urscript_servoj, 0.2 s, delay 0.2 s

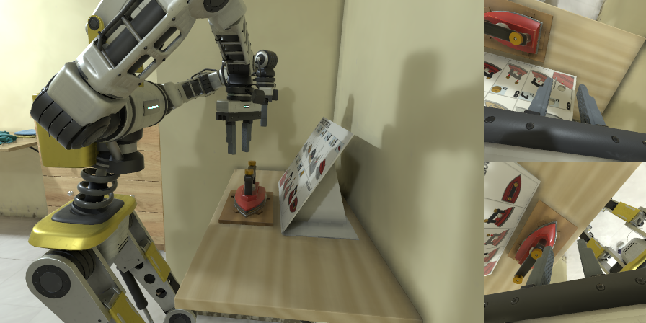R joints 134 7 -111 106 -49 68 128, 319 28 212, 0 0 -100, -71 -70 0, 38. L joints 116 68 -95 105 -75 106 -143, 396 334 245, 0 0 -100, 3 100 0, 38. Torso joints 380. Base. Camera 340 -710 363, -2 97 -24, 100 2 2
servoj([2.3375, 0.1240, -1.9424, 1.8582, -0.8559, 1.1912, 2.2351]) # right
rq_move(168) # right
servoj([2.0314, 1.1826, -1.6657, 1.8253, -1.3125, 1.8478, -2.5013]) # left
rq_move(167) # left
set_torso([0.380])
set_base([0.000, 0.000, 0.0000])

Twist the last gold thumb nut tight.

servoj([2.3399, 0.1261, -1.9403, 1.8608, -0.8522, 1.1968, 2.2345]) # right
set_base([0.000, 0.000, -0.0002])
